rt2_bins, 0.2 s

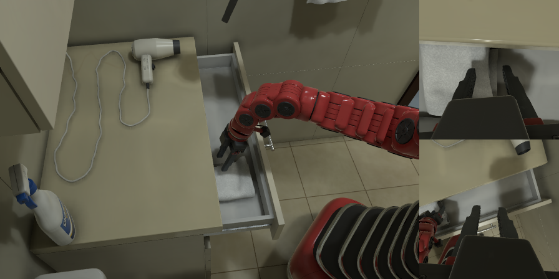R 711 58 415, 29 11 -95, 36 -93 0, 26. L 574 248 50, 18 24 -96, 80 -60 0, 40. Camera 249 731 992, 35 -45 -82, -79 -61 0

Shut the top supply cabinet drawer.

0 128 128 128 128 128 128 173 128 128 136 128 128 128 126
